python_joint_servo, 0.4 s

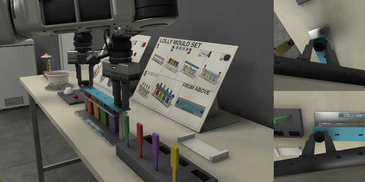R joints 97 34 -105 111 -88 78 -116, 395 -107 120, 0 0 -100, -19 98 0, 24. L joints 95 47 -103 111 -90 80 119, 408 181 119, 0 0 -100, 82 -58 0, 32. Torso joints 409. Base. Camera 12 -776 374, 53 80 -27, 84 -55 -1
right.servo_j([1.700, 0.600, -1.838, 1.932, -1.538, 1.353, -2.017])
right.gripper.move(0.024)
left.servo_j([1.661, 0.821, -1.800, 1.945, -1.570, 1.398, 2.073])
left.gripper.move(0.032)
torso.move(0.409)
base.move(0.000, 0.000, 0.000)

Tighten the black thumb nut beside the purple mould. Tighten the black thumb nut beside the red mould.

right.servo_j([1.699, 0.597, -1.848, 1.930, -1.540, 1.344, -1.510])
right.gripper.move(0.000)
left.servo_j([1.677, 0.813, -1.829, 1.941, -1.566, 1.380, 1.575])
left.gripper.move(0.000)
torso.move(0.412)
